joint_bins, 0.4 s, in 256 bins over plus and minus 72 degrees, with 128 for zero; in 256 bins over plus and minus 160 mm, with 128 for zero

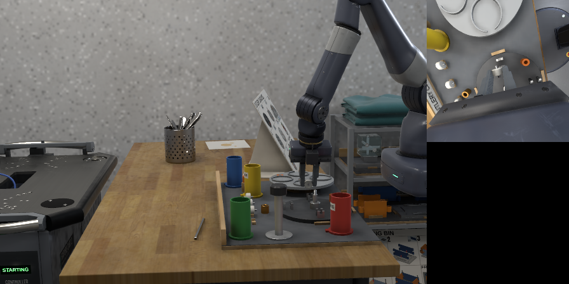R joints -10 42 112 -29 33 129, 396 0 86, -1 -27 -96, -100 6 -1, 23. Torso joints 520. Base. Camera 752 1704 534, -5 -98 -19, -100 6 -3

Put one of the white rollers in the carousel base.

126 132 130 115 128 141 47 128 128 128 128
